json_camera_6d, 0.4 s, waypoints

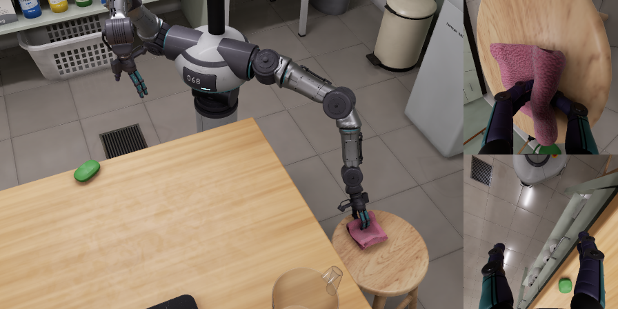R -271 -184 1334, 0 66 75, 79 47 -41, 83, tips 0 -50 96, 8 49 97, -8 49 97. L 404 220 1552, 24 93 27, -34 -18 92, 9, tips 0 10 95, 8 -10 96, -8 -11 96. Camera 1784, 0 -66 -75
{"right": {"position": [-0.271, -0.184, 1.334], "rotation": [0.619, -0.590, 0.518, 0.785, 0.466, -0.408], "gripper": 0.083, "thumb": [0.000, -0.050, 0.096], "index": [0.008, 0.049, 0.097], "middle": [-0.008, 0.049, 0.097]}, "left": {"position": [0.404, 0.220, 1.552], "rotation": [-0.909, 0.316, -0.271, -0.337, -0.178, 0.925], "gripper": 0.009, "thumb": [0.000, 0.010, 0.095], "index": [0.008, -0.010, 0.096], "middle": [-0.008, -0.011, 0.096]}}

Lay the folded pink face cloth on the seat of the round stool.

{"right": {"position": [-0.271, -0.184, 1.334], "rotation": [0.619, -0.590, 0.518, 0.785, 0.466, -0.408], "gripper": 0.083, "thumb": [0.000, -0.050, 0.096], "index": [0.008, 0.049, 0.097], "middle": [-0.008, 0.049, 0.097]}, "left": {"position": [0.403, 0.220, 1.552], "rotation": [-0.910, 0.317, -0.268, -0.342, -0.206, 0.917], "gripper": 0.000, "thumb": [0.000, 0.001, 0.092], "index": [0.008, -0.002, 0.094], "middle": [-0.008, -0.002, 0.094]}}
